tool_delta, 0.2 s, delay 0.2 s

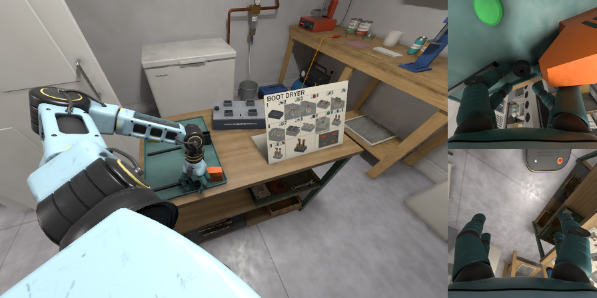R 414 288 -9, 0 100 0, -74 0 67, 112, tips 19 -66 131, 19 66 131, -19 66 131, -19 -66 131. L -113 575 320, -6 97 -25, 97 0 -25, 34, tips 19 25 131, 19 -25 131, -19 -25 132, -19 25 131. Base. Head 42 48. Camera 602, 0 74 67, 100 0 0

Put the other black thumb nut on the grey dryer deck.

R500500500500500500500 L500500500500500500476t500492499i500510498m500510498r500490498 B500500500
